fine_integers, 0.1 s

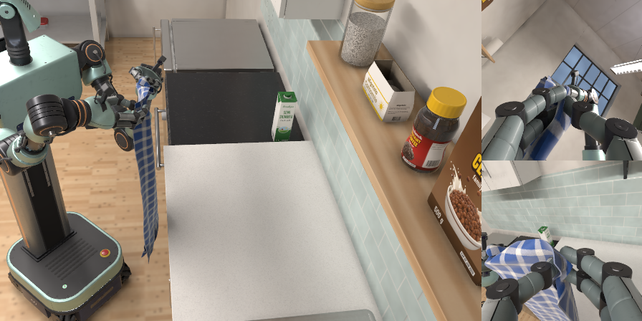R 645 -55 1468, 21 92 -34, 94 -28 -19, 0, tips 0 -8 146, 12 6 148, -12 5 147. L 527 76 1433, 57 -65 50, -80 -31 51, 0, tips 0 7 146, 12 -3 148, -12 -4 146. Camera 1348 -702 2194, -38 62 -68, 80 59 9
64487,-5468,146825,-17391,-11214,-10382,0,0,-761,14592,1152,603,14754,-1151,534,14730,52672,7631,143341,11575,-1223,14902,0,0,745,14571,1152,-345,14772,-1152,-374,14579

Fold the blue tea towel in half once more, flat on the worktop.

64505,-5438,144942,-17092,-11685,-10467,0,0,1101,13625,1152,-984,14013,-1151,-993,14010,52611,7586,141431,11570,-1260,14915,0,0,-1064,13636,1152,1230,13969,-1151,771,13988
